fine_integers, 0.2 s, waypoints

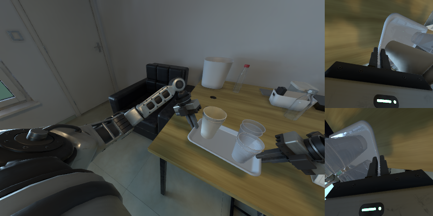R 495 -93 108, 0 54 -84, 0 -84 -54, 8. L 495 163 110, 0 -54 -84, 1 -84 54, 8. Base. Head 38 35. Camera 110 54 472, 65 50 -57, 62 -79 0
49499,-9269,10785,-25653,-18,-43,805,49495,16258,11004,25661,73,6,819,0,0,0,6633,6106

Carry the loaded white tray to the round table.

49420,-9328,11586,-25680,-17,-49,592,49512,16396,11905,25680,83,-2,694,22,2,-1,6632,6106
